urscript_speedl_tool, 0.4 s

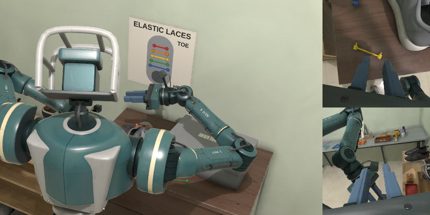R -66 829 1345, -98 16 14, 14 0 99, 24. L -172 1043 1326, 32 88 34, 73 0 -68, 24. Base. Camera 1113, 4 54 84, 100 -7 0

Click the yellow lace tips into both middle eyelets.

speedl(in_tool([0.000, 0.000, 0.000, 0.00, 0.00, 0.00]), a=5) # right
rq_move(200) # right
speedl(in_tool([0.000, 0.000, 0.000, 0.00, 0.00, 0.00]), a=5) # left
rq_move(200) # left
set_base([0.013, -0.114, 0.392])
